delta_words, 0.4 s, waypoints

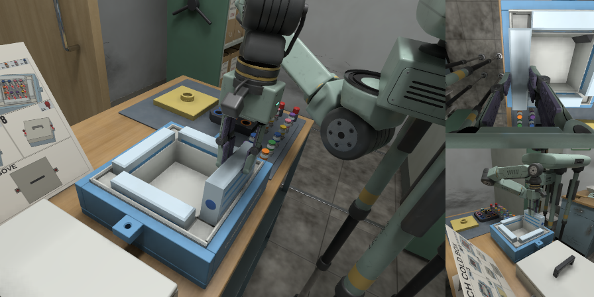R 64 290 374, -3 100 -6, -88 0 47, 33. Base. Camera 1260, 8 58 81, 99 -13 0

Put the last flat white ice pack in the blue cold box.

R left 2 down 28 near 3 tipaway 3 tipright 1 close 10 B499500500
